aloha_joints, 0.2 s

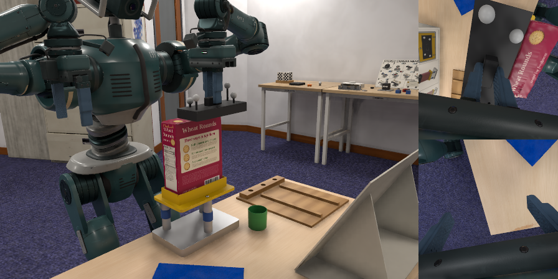R joints 106 75 -75 127 -67 111 -30, 310 -300 1118, 0 0 -100, 100 -6 0, 110. L joints 106 12 -82 86 105 -102 -16, 430 -6 1127, 0 0 -100, -100 6 0, 17. Torso joints 404. Base. Camera 992 -625 1249, -66 70 -26, 73 68 -3
[1.853, 0.213, -1.430, 1.507, 1.838, -1.778, -0.287, 0.16, 1.844, 1.311, -1.304, 2.222, -1.171, 1.935, -0.518, 1.00, 0.404, 0.000, 0.000, 0.000]

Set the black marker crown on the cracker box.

[1.870, 0.224, -1.438, 1.539, 1.860, -1.769, -0.266, 0.10, 1.846, 1.310, -1.302, 2.221, -1.168, 1.938, -0.517, 1.00, 0.403, 0.000, 0.000, 0.000]
